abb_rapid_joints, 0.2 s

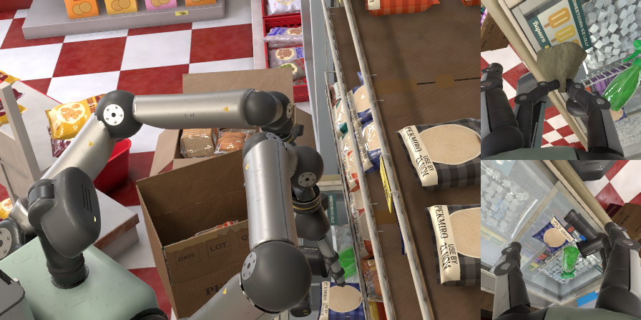R joints -14 142 46 113 -83 54 56, 411 -261 994, 0 0 -100, 0 100 0, 126, tips 0 -75 145, 23 74 147, 0 74 147, -23 74 147. L joints 133 -8 -122 62 -72 52 -99, 594 -50 933, 7 -6 -100, 21 -97 7, 4, tips 0 14 146, 23 -90 139, 0 -8 144, -23 -104 128. Torso joints 478. Camera -379 -1018 2109, 52 60 -61, 69 -71 -11
T_ROB_R: MoveAbsJ [-14.1,142.5,46.2,113.4,-83.2,53.9,55.7], vmax, fine, tool0;
T_ROB_R: g_MoveTo 126.1;
T_ROB_R: Set_thumb [0.0,-75.3,145.1];
T_ROB_R: Set_index [23.0,73.6,146.7];
T_ROB_R: Set_middle [0.0,73.6,146.7];
T_ROB_R: Set_ring [-23.0,73.6,146.7];
T_ROB_L: MoveAbsJ [132.9,-8.1,-122.4,61.6,-72.3,52.2,-99.4], vmax, fine, tool0;
T_ROB_L: g_MoveTo 4.3;
T_ROB_L: Set_thumb [0.0,13.8,146.4];
T_ROB_L: Set_index [23.0,-89.9,138.7];
T_ROB_L: Set_middle [0.0,-8.2,143.9];
T_ROB_L: Set_ring [-23.0,-103.8,127.7];
Set_torso [478.1];

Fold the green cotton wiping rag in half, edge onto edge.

T_ROB_R: MoveAbsJ [-14.0,142.5,46.2,113.3,-83.3,54.0,55.7], vmax, fine, tool0;
T_ROB_L: MoveAbsJ [133.2,-10.2,-126.9,57.8,-70.8,59.3,-93.2], vmax, fine, tool0;
T_ROB_L: g_MoveTo 0.0;
T_ROB_L: Set_thumb [0.0,10.6,145.4];
T_ROB_L: Set_index [23.0,-90.0,138.7];
T_ROB_L: Set_middle [0.0,-1.6,141.1];
T_ROB_L: Set_ring [-23.0,-103.6,127.6];
